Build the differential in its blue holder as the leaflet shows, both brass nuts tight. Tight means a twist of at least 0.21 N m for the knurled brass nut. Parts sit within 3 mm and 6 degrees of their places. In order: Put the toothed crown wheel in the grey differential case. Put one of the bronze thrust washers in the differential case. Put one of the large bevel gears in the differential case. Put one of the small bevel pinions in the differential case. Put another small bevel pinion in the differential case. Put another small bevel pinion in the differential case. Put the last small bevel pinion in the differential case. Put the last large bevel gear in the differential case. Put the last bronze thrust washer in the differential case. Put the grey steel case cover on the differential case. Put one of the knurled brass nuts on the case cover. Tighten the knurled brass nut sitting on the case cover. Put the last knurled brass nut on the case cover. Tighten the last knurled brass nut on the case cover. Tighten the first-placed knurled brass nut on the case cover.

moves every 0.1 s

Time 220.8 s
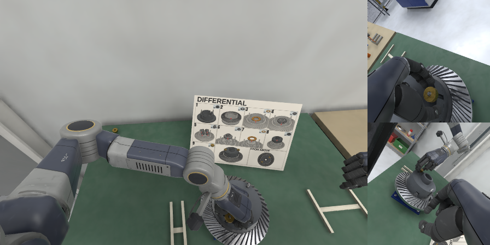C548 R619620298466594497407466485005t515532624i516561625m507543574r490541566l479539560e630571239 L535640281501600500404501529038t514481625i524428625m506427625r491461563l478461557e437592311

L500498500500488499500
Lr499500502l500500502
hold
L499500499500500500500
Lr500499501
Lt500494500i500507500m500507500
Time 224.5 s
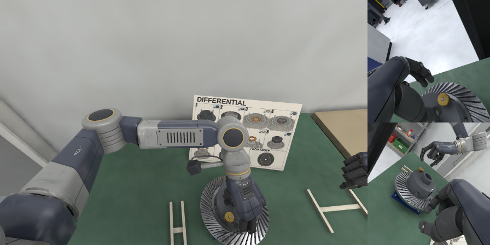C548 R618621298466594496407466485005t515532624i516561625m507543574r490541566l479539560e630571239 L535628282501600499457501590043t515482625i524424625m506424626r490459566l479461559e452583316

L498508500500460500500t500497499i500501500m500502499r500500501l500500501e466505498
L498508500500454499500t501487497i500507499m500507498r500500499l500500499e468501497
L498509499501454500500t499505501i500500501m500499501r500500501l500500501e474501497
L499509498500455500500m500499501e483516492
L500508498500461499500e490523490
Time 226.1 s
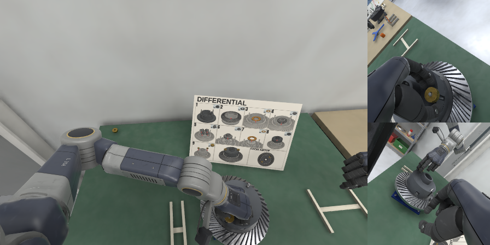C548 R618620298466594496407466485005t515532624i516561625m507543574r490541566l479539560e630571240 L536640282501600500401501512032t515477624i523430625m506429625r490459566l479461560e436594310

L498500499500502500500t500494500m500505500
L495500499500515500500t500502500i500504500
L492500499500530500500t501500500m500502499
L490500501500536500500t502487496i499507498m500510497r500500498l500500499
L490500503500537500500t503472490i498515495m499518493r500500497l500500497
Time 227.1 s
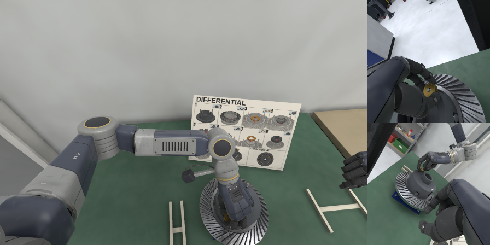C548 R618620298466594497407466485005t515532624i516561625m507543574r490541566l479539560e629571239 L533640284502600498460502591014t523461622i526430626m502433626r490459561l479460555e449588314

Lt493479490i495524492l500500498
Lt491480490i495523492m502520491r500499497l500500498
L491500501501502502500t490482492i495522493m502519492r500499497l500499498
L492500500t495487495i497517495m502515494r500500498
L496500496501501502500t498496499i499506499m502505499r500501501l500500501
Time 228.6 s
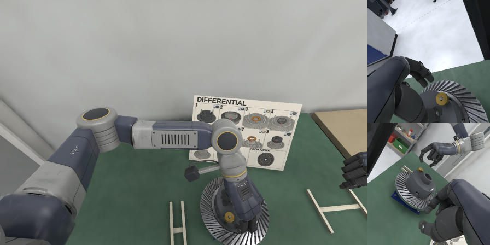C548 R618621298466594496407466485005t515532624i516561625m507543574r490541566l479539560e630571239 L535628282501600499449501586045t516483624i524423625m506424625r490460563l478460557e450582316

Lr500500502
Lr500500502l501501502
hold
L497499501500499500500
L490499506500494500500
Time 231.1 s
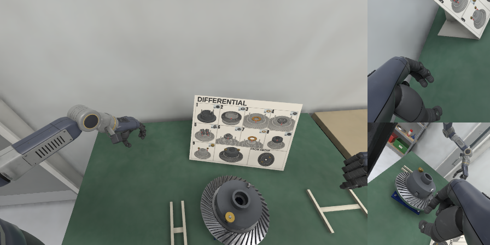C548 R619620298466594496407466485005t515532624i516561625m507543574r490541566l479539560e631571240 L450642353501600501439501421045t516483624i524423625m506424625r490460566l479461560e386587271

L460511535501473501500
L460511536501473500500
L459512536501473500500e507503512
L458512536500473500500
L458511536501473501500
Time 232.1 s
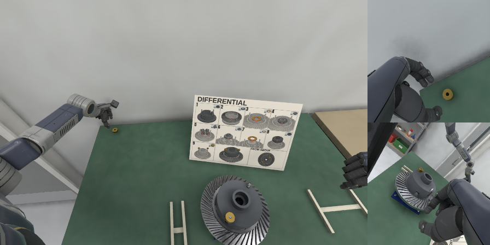C548 R619620298466594496407466485005t515532624i516561625m507543574r490541566l479539560e631571239 L409653387500600501526500403045t516483624i524423625m506424625r490460566l479461560e396589286

hold
hold
hold
hold
hold
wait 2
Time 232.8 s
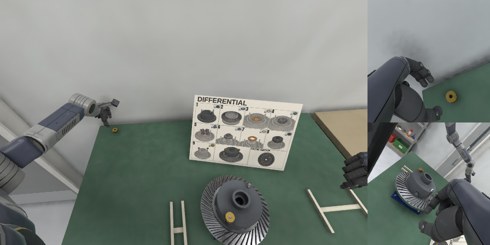C548 R619620298466594496407466485005t515532624i516561625m507543574r490541566l479539560e631571239 L408654388499600502528502404045t516483624i524423625m506424625r490460566l479461560e396589287

hold
L502511502
L505524505
L506533505
L504534504
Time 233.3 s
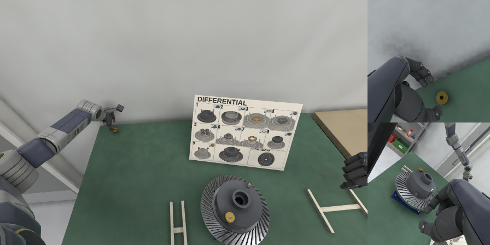C548 R619620298466594496407466485005t515532624i516561625m507543574r490541566l479539560e631571239 L410665390499600501528501404045t516483624i524423625m506424625r490460566l479461560e401593289

L501529501e514509508
L500522499
L500512498
L499504498
hold
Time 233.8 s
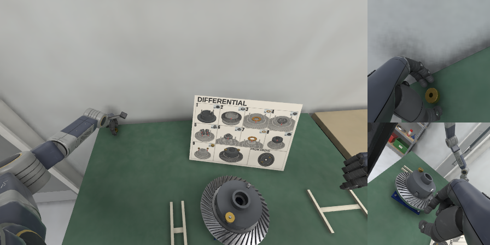C548 R619621298466594497407466485005t515532624i516561625m507543574r490541566l479539560e631571239 L410673391499600502528502404045t516483624i524423625m506424625r490460566l479461560e405597291

hold
Lt499496501i500504500m500505500
Lt499489501i500512500m500512500
Lt500489500m500512500
L500499499t500491500i500508500m500504500
Lt501490497i499504499m500505498r500500499l500500499
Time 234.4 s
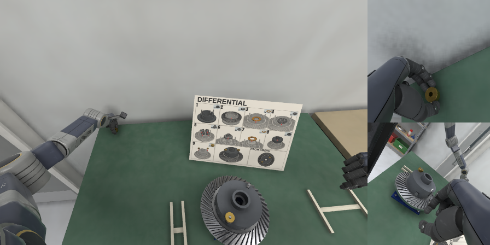C548 R619620298466594496407466485005t515532624i516561625m507543574r490541566l479539560e631571239 L410673391499600502528502404024t515473625i524435625m506435626r490460566l479461560e405597291

Lt502478493i499509497m500511495r500500497l500500497
Lt504467486i498516494m499517492
Lt504467485i498518493m499518492r500500497
L500497499t503470487i497517494m499516493r500500497l501499498
L500488499t501478492i498513496m500513495l501499498
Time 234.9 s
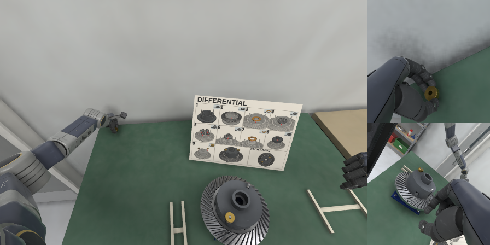C548 R619620298466594496407466485005t515532624i516561625m507543574r490541566l479539560e631571239 L410673391499600502528502404018t516469623i524436625m505436625r491460563l479461557e405597291

L500476498r500500497l501499498
L500463498r500500497l500500498
L503455497500501500500i498512496m500512495l500500498e485481498
L512454492500505500500t501476491r500499497l500500498e484480496
L524461485499509499500t502473489i497514495m500514494l500500498e485484492
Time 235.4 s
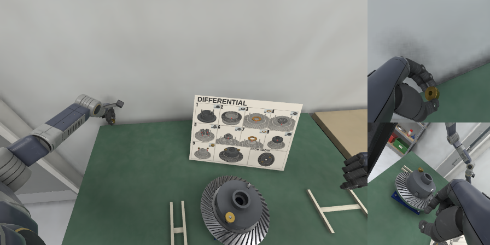C548 R619620298466594496407466485005t515532624i516561625m507543574r490541566l479539560e631571239 L413654389499600502525502403019t515470624i524436625m505436625r491460559l479460553e397589288

L537473477499513499500t503470487i497516494m500516493r499499498l500499498
L545485471499516500500t503469487i497517494r499499499
L548490470500517500500l500499499e494501491
L548491470500517500500r500498499e496499495
L548490469499517500500e498498498
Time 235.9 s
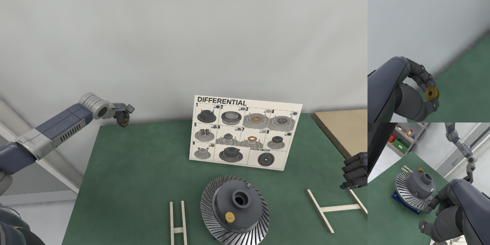C548 R619620298466594496407466485005t515532624i516561625m507543574r490541566l479539560e631571239 L436644376499600502497502400019t515470624i523436625m506436625r490458556l478459551e392588283

L549488469499517499500e499498500
L550488468500517499500t502470488i498516495e501498503
L550489468500517499500e503498506
L550489469500517500500e506497510
L549490470499517500500t502472489i498515495m500514494e509497514
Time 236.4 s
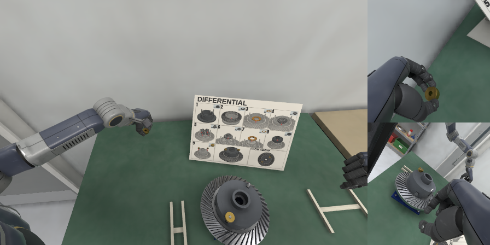C548 R619620298466594496407466485005t515532624i516561625m507543574r490541566l479539560e631571240 L464638359500600502466502406019t515470624i524436625m506436625r490457556l478458551e393586285

L548490471499517500500t501479493i498511496m500511496e511497516
L548489471500517499500t501483495i498509497m500509497e513495518
L548488472500517499500
L547488472500517500500i498508498
L546489470500517500500
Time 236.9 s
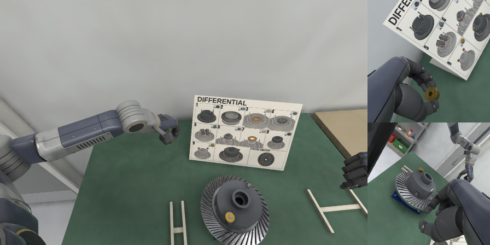C548 R619620298466594496407466485005t515532624i516561625m507543574r490541566l479539560e630571239 L488633346500600502440502420020t514471624i524436625m506436625r490457556l478458551e401584295

L546489469500517499500t502481493i498509497e524495522
L547489469500516499500e528492524
L549490469500516500500e534494525
L549492469500517500500t503479493i499510496m499511495e537496523
L548493470500517499500t503477492i499512496m499512495e538496520
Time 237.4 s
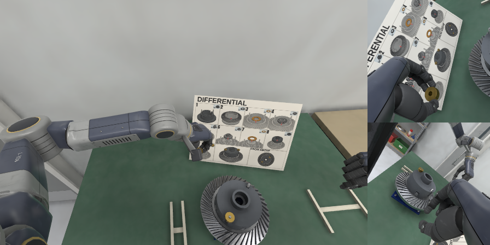C548 R619620298466594496407466485005t515532624i516561625m507543574r490541566l479539560e630571239 L517627328500600502416501445020t515470624i523436625m506436625r490457556l478458551e417581308

L547494470500517499500t503475491i498513496m499513494e540496518
L547495471500517500500t503473489m500514494e544496516
L547496471500517500500t502476491i498512496m500512495e546497513
L546498470500517499500t503475491i498513496e546498509
L544503471500516499500m500513495e544501505
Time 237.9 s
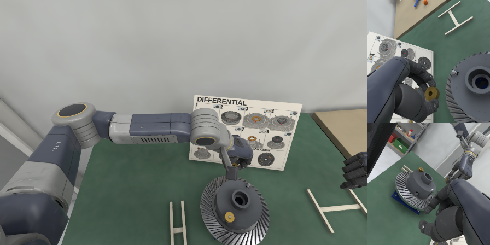C548 R619620298466594496407466485005t515532624i516561625m507543574r490541566l479539560e630571239 L544625313501600501403501475019t515470624i524436625m506436625r490457556l478458551e441579316

L539509475500514499500t503472489i497514495m500514494e540504501
L525516483500509499500t503470487i497516494m500515493
L509520492t503469487
L500514498500501499500
Lt502474490i498513495m500513494
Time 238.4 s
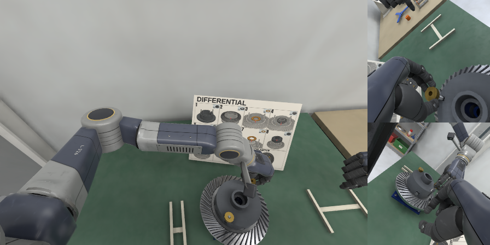C548 R618620298466594496407466485005t515532624i516561625m507543574r490541566l479539560e630571239 L556633306501600501401501489019t515470624i523436625m506436625r490457556l478458551e452583316

Lt502478492i498512496m500511495
Lt501480493i498510496m500510496
hold
hold
Lt502478493i499511497m499511496
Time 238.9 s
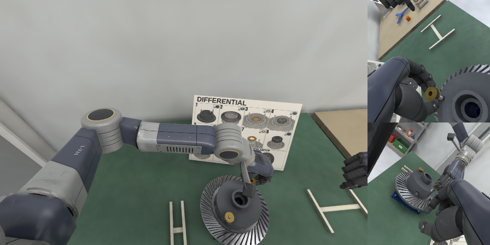C548 R618620298466594496407466485005t515532624i516561625m507543574r490541566l479539560e630571239 L556633306502600501401502489019t515470624i523436624m506436625r490457556l478458551e452583316

L498498499t502477492i499512496
Lm499512495
hold
hold
L499502499
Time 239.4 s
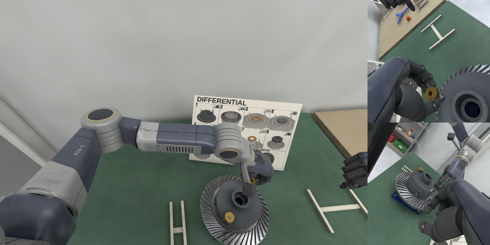C548 R618620298466594496407466485005t515532624i516561625m507543574r490541566l479539560e630571239 L556633306502600501401502489019t515470624i524436624m505436625r490457556l478458551e452583316

L498504498
L498504498
L499502499
hold
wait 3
L498500498
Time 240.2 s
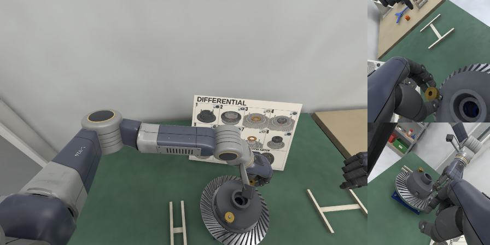C548 R618620298466594496407466485005t515532624i516561625m507543574r490541566l479539560e630571239 L556635306502600501401502489019t515470624i524436624m505436625r490457556l478458551e452584315

L498501498
hold
L499501499
L499501499
hold
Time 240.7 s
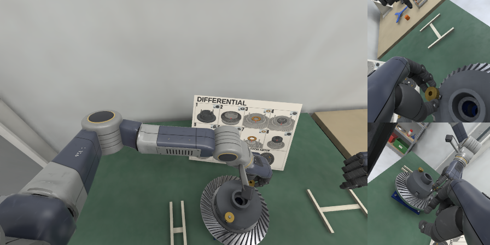C548 R618620298466594496407466485005t515532624i516561625m507543574r490541566l479539560e630571239 L555635306502600501401502489019t515470624i524436624m505436625r490457556l478458551e452584315

hold
L499500498
hold
L499500499
hold
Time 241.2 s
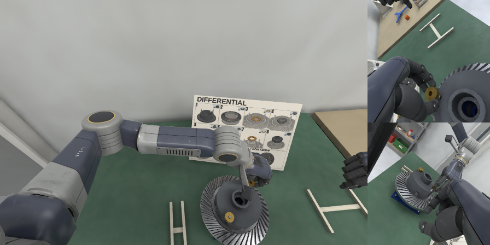C548 R618620298466594496407466485005t515532624i516561625m507543574r490541566l479539560e630571239 L556636306502600501401502489019t515470624i524436624m505436625r490457556l478458551e452585315

L498501499
hold
L499502498
L499503498
hold
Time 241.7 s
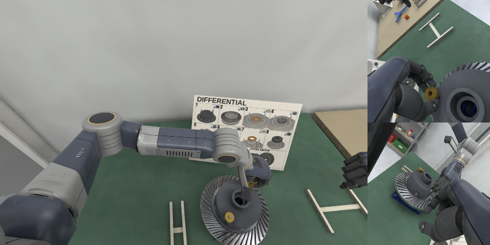C548 R618620298466594496407466485005t515532624i516561625m507543574r490541566l479539560e630571239 L555637306502600501401502489019t515470624i524436624m505436625r490457556l478458551e452585315

hold
hold
L499501499
L499503499
L499504499
L499503499500502500500e501496501
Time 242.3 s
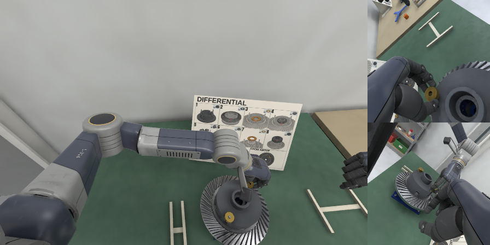C548 R618620298466594496407466485005t515532624i516561625m507543574r490541566l479539560e630571239 L555638306502600501401502489019t515470624i524436624m505436625r490457556l478458551e452586315

L498501499500515500500e502490503
L498500499500530501500t501474490i497514495m500513494
L498500499500537500500
L498500499500540500500t502471488i497516495m500515493
L498500499500543500500t503467485i497518493m500517492
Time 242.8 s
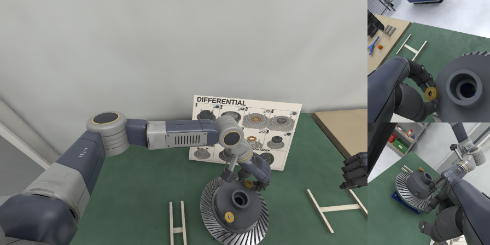C548 R618621298466594496407466485005t515532624i516561625m507543574r490541566l479539560e630571239 L555639306501600500408501540019t515470624i524436624m505437625r490457556l478458551e456586315

L498500499500547500500e539498495
L499500499500550500500i497518493
L499500499501552500500t503467486i498517494
L499500499501551500500t502468487m501516493
L499500499500535500500t502469487i498516494m501515493e544486482
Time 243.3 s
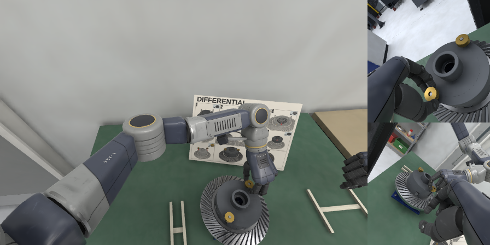C548 R618620298466594496407466485005t515532624i516561625m507543574r490541566l479539560e630571239 L555639307501600499476502597018t515470624i524437624m505437625r490457556l478458551e481582309

L498500498500514500500t502471488i498515495m500514494
L498500499501503500500t502472489i498513495m499513494
Lt502474490i498512496m499512495
Lt502475491
Lt501478493i498510497m500510496
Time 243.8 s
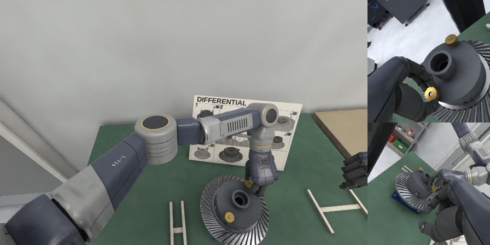C548 R618620298466594496407466485005t515532624i516561625m507543574r490541566l479539560e630571239 L555639307501600498489502599019t514471624i524437624m506437625r490457556l478458551e486580307

Lt500491498i499504499m500504499
L498500499501498500500t500501500i500499500m500499500
Lt500501500i500498500m500498500
L499499499500497500500t500502500i500497500m500497500
L499494499500494500500t500503500i500496500m500496500
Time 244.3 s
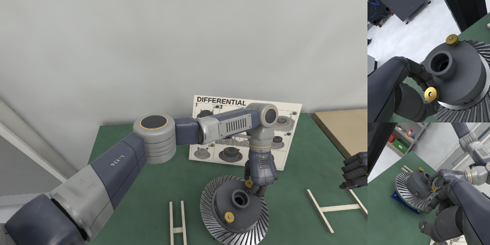C548 R618620298466594496407466485005t515532624i516561625m507543574r490541566l479539560e630571239 L555639307501600499486501599024t514473624i524435625m506434625r490457556l478458551e485580308

L498490499500490500500t501509500i500490500m500491500r500500503l500500502
L498490499500485499500t501508500i500492501m500493500r500501504l500501503
L499493498500480499500t501505500r500502507l501502506e478502510
L499495498500476500500e473503509
L499495499500472500500m500499500r500500504l500500503e473504509
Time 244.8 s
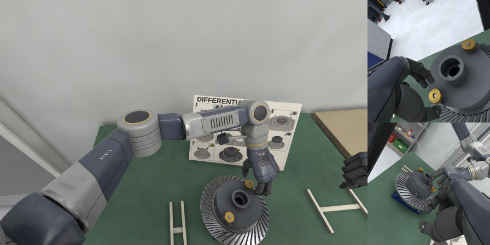C548 R618620298466594496407466485005t515532624i516561625m507543574r490541566l479539560e630571239 L555635306501600499456501590040t515481624i524425626m506426625r490459562l479460556e474581312

L499496499500472500500r500500502l500500502
L499497499500476499500r500500502l500500502
L499497499500481499500
L499498499500486500500
L499499499499492500500r500501501
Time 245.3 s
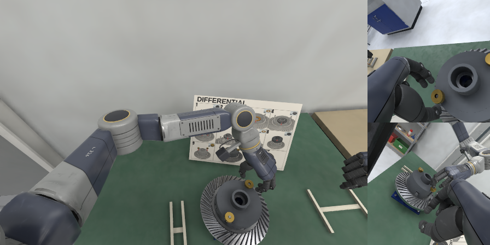C548 R618620298466594497407466485005t515532624i516561625m507543574r490541566l479539560e630571239 L556633306501600500424501565041t515481624i524425626m506425625r490459565l479460559e462583315

hold
hold
hold
Lt509495501i500492500m500498501l500501501
L498499498t535478496i501473498m500480503r500501510l500501503
Lt551457481i502450486m500456500r497481544l498496525
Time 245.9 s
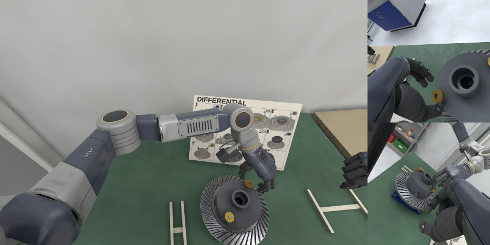C548 R618620298466594496407466485005t515532624i516561625m507543574r490541566l479539560e630571239 L555633306502600499422502563043t527476625i524416626m506421627r490461568l479461560e461583315

Lt543440464i502447477m499440487r492432551l490466544
Lt509436455i501463479m498444475r492400522l485428531
Lt490454465m498465478l484422501
Lt490477482i500491491m499490492r500460482l488457489
Lt495493494i498502502m500504504r501490492
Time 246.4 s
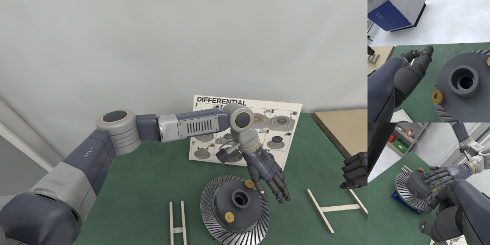C548 R618620298466594496407466485005t515532624i516561625m507543574r490541566l479539560e630571239 L555633306502600499422502563029t560399576i526361602m504350605r482363605l462385592e461583315

Lt497510507i492528520m499534518r501512508l499502502
Lt490525513i490564529m500582508r503558516l503528512
Lt479539511i493577520m501594474r506592489l512566498
Lt464544498i499564504m502567455r506581458l515571470
Lt467542497i501531497r505541451l508545460
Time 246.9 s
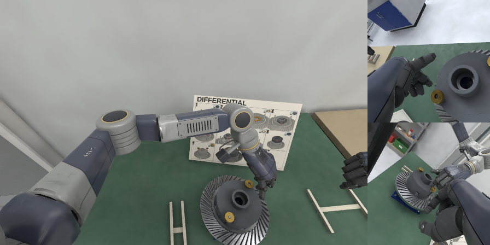C548 R618620298466594496407466485005t515532624i516561625m507543574r490541566l479539560e630571239 L555633306502600499422502563000t555411587i516435628m505451594r488451598l472449592e461583315

Lt468542496i501512498l504513471
Lt472540492r500501491l504501491
L499500500t471542490i501506499m500501498r500500495l502500494
L497503509t472540492i501507499m500501498
L496508520t472540491m500501498e502499500
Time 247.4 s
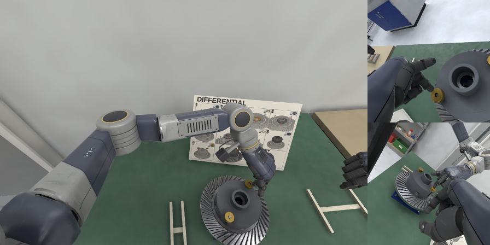C548 R618620298466594497407466485005t515532624i516561625m507543574r490541566l479539560e630571239 L555634308502600499422502563000t541411597i515441627m506457578r490460567l478461561e461584315

L499511518t482541486m500501498
L505512506501500500500t488535494i501504499m501500497
L509510494i500499500
L511505487i500498501m500499498
L508501484t491512499
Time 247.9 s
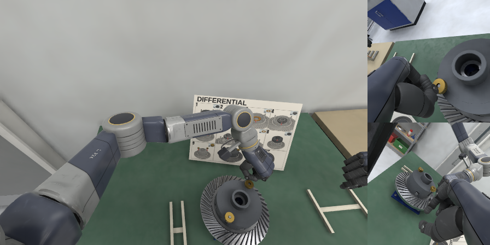C548 R618620298466594496407466485005t515532624i516561625m507543574r490541566l479539560e630571239 L558639311501600500422501563000t531444582i519464619m506457575r490460566l478461560e465584314

L502499483t491511498i499492504
L497498479t491510499i498488505
L492498475i497485507
L487499474i497482508
L484498475i496478510
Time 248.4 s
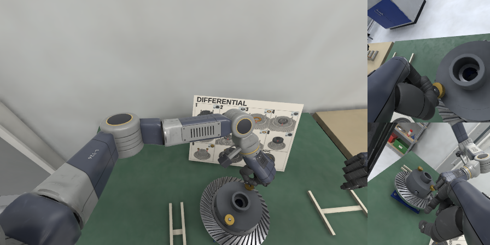C548 R618620297466594496407466485005t515532624i516561625m507543574r490541566l479539560e630571236 L556639305501600500422501563000t531447582i521473614m506456574r490460566l478461560e462585311

L488497484t493506499i495473512
L491500500t493507499i494473511e493499501
L494501511t493508499i497485507e495498501
L495501516t491511499i498490505e497498501
L497500514t491511498i498491504
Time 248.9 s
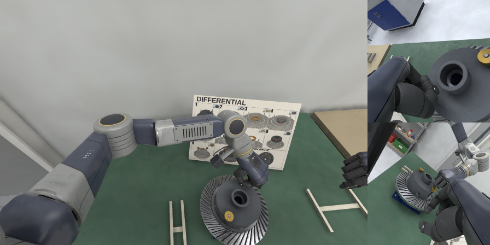C548 R618621299466594496407466485005t515532624i516561625m507543574r490541566l479539560e630571240 L552639307501600500422501563000t531445583i519463620m506456574r490460566l478461560e458586315

L502499511t491510499i498488505
L508498505t491509498i498490504
L511498501t491510499i498491504
L511499497
L511500494t491509498i498489505
